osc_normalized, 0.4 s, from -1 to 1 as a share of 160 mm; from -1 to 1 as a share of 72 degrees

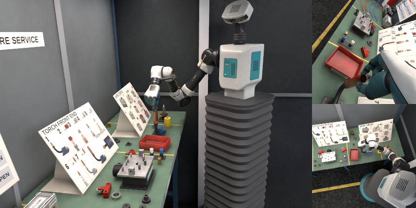R 421 -252 189, -2 -1 -100, 86 50 -2, 6, tips 16 32 124, 16 63 125, 7 44 63, -10 43 56, -22 42 51. Base. Camera 1255 820 600, -59 -76 -27, -78 63 -4

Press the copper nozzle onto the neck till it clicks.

[-0.005, 0.004, 0.032, 0.000, 0.000, 0.000, 0.68, -0.005, -0.144, 0.028, -0.011, 0.126, 0.025, 0.000, 0.000, 0.006, 0.000, 0.000, 0.000, 0.000, 0.000, 0.000, 0.000, 0.000, 0.000]
